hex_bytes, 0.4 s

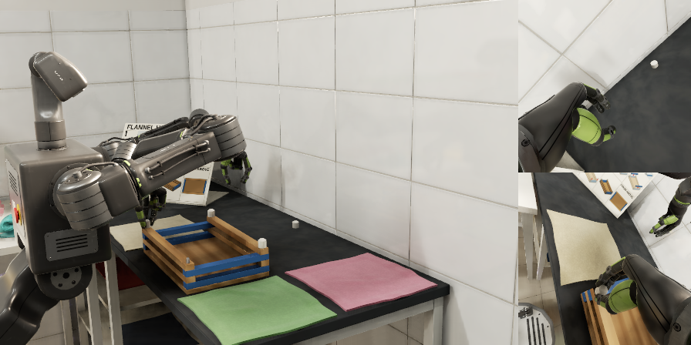R -320 459 1529, 0 100 0, 27 0 96, 10, tips 15 31 124, 25 56 125, 6 57 125, -10 43 56, -22 42 51. L -87 420 1836, 0 100 0, -93 0 -36, 32, tips 15 -23 124, 23 -70 125, 6 -70 125, -10 -40 66, -21 -39 60. Base. Camera 549, -1 21 98, 100 3 0

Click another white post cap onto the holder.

8077FC8397F6800800FFF80D8447D37F27E57EC7F87EB7EE800800800800800800800800800800800800A92800800800800800800800800800800800800800800800800800800
